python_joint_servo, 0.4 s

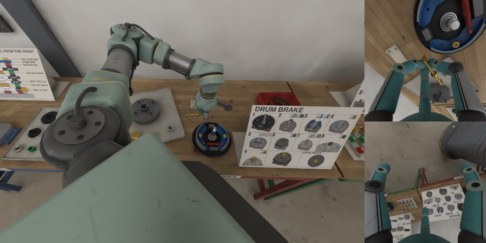R joints -10 122 25 109 -92 110 84, 363 -406 459, 0 0 -100, 0 100 0, 142, tips 0 -82 147, 71 41 147, -71 41 147. L joints 85 59 -102 122 -140 95 -94, 436 303 161, 15 10 -98, -66 -73 -18, 2, tips 0 14 146, 6 -4 144, -5 -4 145. Torso joints 498. Base. Head 48 54. Camera 74 54 683, 39 44 -81, 74 -67 0
right.servo_j([-0.183, 2.128, 0.438, 1.905, -1.605, 1.920, 1.465])
right.gripper.move(0.142)
right.move_thumb(0.000, -0.082, 0.147)
right.move_index(0.071, 0.041, 0.147)
right.move_middle(-0.071, 0.041, 0.147)
left.servo_j([1.484, 1.023, -1.774, 2.131, -2.448, 1.663, -1.644])
left.gripper.move(0.002)
left.move_thumb(0.000, 0.014, 0.146)
left.move_index(0.006, -0.004, 0.144)
left.move_middle(-0.005, -0.004, 0.145)
torso.move(0.498)
base.move(0.000, 0.000, 0.000)
head.move(0.836, 0.942)

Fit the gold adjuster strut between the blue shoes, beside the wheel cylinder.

right.servo_j([-0.181, 2.128, 0.438, 1.905, -1.605, 1.920, 1.465])
left.servo_j([1.461, 0.837, -1.762, 2.044, -2.479, 1.697, -1.549])
left.gripper.move(0.003)
left.move_thumb(0.000, -0.002, 0.137)
left.move_index(-0.010, 0.006, 0.133)
left.move_middle(0.014, 0.007, 0.131)
